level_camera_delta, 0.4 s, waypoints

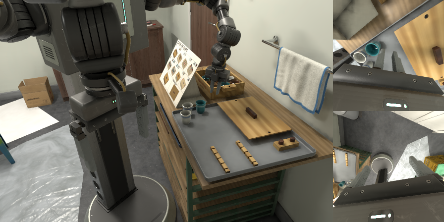R -108 287 347, 0 100 0, -70 0 -72, 110. L 210 586 1106, -8 99 5, 86 10 -51, 21. Base. Camera 718, -3 53 85, 100 7 0

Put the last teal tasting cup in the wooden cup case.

R500500500 L457511491500500501500 B500500500
